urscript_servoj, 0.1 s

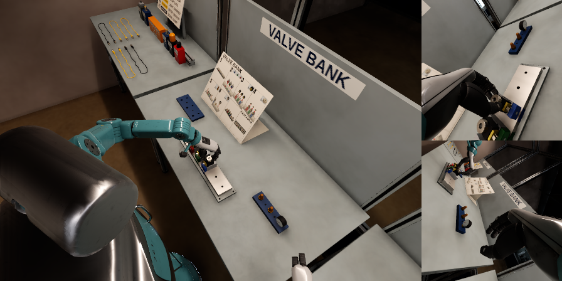R joints 7 28 8 111 71 -63 -60, 481 -260 173, 50 18 -85, 45 78 44, 30, tips 15 24 125, 24 69 125, 6 69 125. L joints 23 52 -30 112 46 -63 14, 458 270 107, -1 1 -100, -92 40 1, 17, tips 17 -31 124, 24 -63 125, 6 -63 125. Torso joints 409. Base. Camera 182 -229 977, 30 53 -79, 87 -49 0
servoj([0.1205, 0.4940, 0.1439, 1.9394, 1.2405, -1.0984, -1.0392]) # right
rq_move(176) # right
set_thumb([0.015, 0.024, 0.125]) # right
set_index([0.024, 0.069, 0.125]) # right
set_middle([0.006, 0.069, 0.125]) # right
servoj([0.4010, 0.9017, -0.5267, 1.9536, 0.8024, -1.0939, 0.2428]) # left
rq_move(209) # left
set_thumb([0.017, -0.031, 0.124]) # left
set_index([0.024, -0.063, 0.125]) # left
set_middle([0.006, -0.063, 0.125]) # left
set_torso([0.409])
set_base([0.000, 0.000, 0.0000])

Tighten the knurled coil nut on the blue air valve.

servoj([0.1217, 0.4945, 0.1439, 1.9390, 1.2405, -1.0993, -1.0379]) # right
rq_move(175) # right
set_thumb([0.015, 0.024, 0.124]) # right
set_index([0.024, 0.069, 0.126]) # right
servoj([0.5744, 0.9681, -0.6716, 1.7700, 1.2895, -1.0121, -0.4022]) # left
rq_move(249) # left
set_thumb([0.016, -0.041, 0.121]) # left
set_index([0.023, -0.058, 0.124]) # left
set_middle([0.006, -0.061, 0.124]) # left
